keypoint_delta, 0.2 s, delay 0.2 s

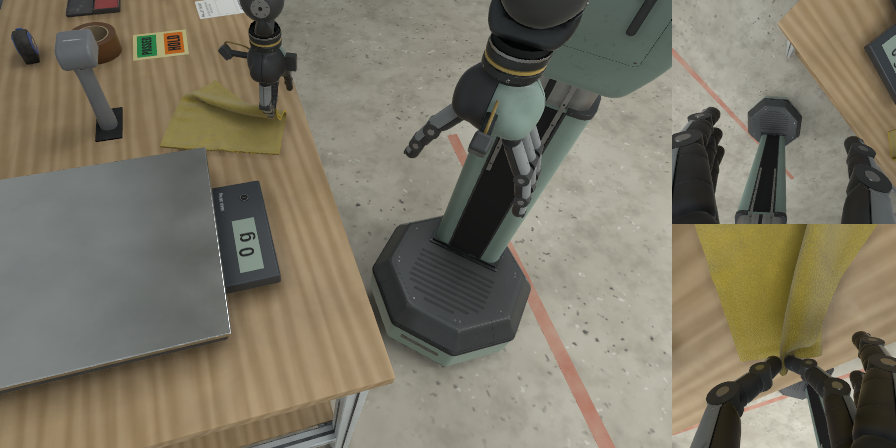R -115 616 744, -1 100 0, 14 0 99, 1, tips 0 -11 145, 23 78 145, 0 8 147, -23 80 144. L 182 399 373, 0 100 0, -87 0 49, 126, tips 0 76 145, 23 -74 147, 0 -74 147, -23 -74 147. Camera 1566, 3 81 58, 100 -4 0

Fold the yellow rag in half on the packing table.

R503514487501500505500500496t500514494i500500500m500478489r500498501 L500500500
